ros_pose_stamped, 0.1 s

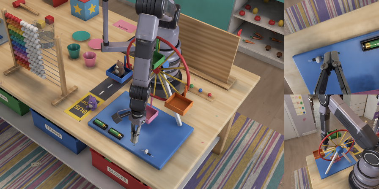R 371 -163 74, 18 -8 -98, -75 -66 -8, 0. Camera 1133 -307 1008, -72 15 -68, 15 99 6
pose: {position: {x: 0.3707, y: -0.1628, z: 0.0738}, orientation: {x: -0.906, y: 0.412, z: -0.096, w: 0.002}}
gripper: {position: 0.0000}

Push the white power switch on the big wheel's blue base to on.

pose: {position: {x: 0.3709, y: -0.1397, z: 0.0624}, orientation: {x: -0.918, y: 0.387, z: -0.085, w: 0.002}}
